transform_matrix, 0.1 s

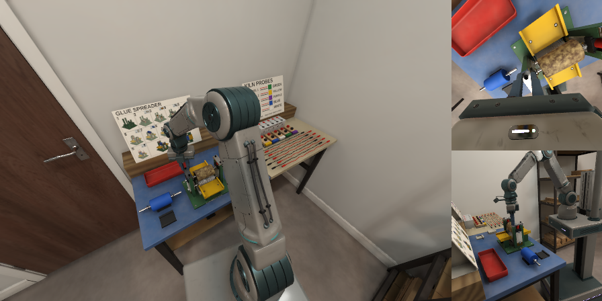R 541 142 991, 1 0 -100, -25 -97 0, 16. Base. Camera 3 122 1543, 71 -25 -66, -33 -94 0
matrix: 0.967 -0.254 0.009 0.541 -0.254 -0.967 -0.003 0.142 0.009 0.000 -1.000 0.991; gripper: 0.016
base: 0.000 0.000 0.000

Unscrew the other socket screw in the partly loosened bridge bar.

matrix: 0.704 -0.710 0.011 0.541 -0.710 -0.704 0.000 0.142 0.008 -0.008 -1.000 0.992
